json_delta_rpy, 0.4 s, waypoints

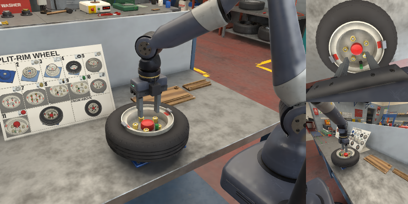R 418 258 134, 0 0 -100, -4 -100 0, 52. Base. Camera -202 661 573, 73 -49 -48, -55 -83 2

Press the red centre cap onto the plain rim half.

{"arm": {"position": {"x": -41.9, "y": 2.8, "z": 76.7}, "rotation": {"roll": -0.1, "pitch": 0.1, "yaw": 0.4}, "grip": 0.60}, "base": {"forward": 0.0, "left": -0.1, "turn_left": 0.0}}
